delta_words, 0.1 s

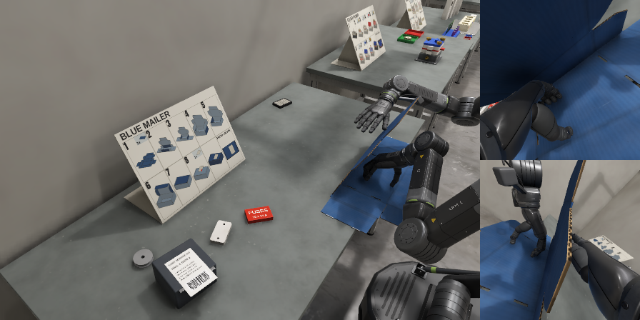R 497 668 1051, -28 91 -32, -58 -42 -70, 29, tips 56 104 74, 27 144 97, 4 153 102, -18 145 97, -40 123 85. L 501 752 903, 0 100 1, 80 1 -60, 65, tips 15 -7 124, 21 -87 125, 4 -87 125, -12 -88 122, -27 -88 110. Base. Camera 1550, 0 60 80, 100 -1 0

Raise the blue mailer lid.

R left 1 down 1 tipaway 0 open 1t501500500i500500500m500500500r500500500 L left 1 down 9 near 2 tipnear 1 tipright 1 open 8t500502500i500500500m499487502r500501500l500498500 B500500500
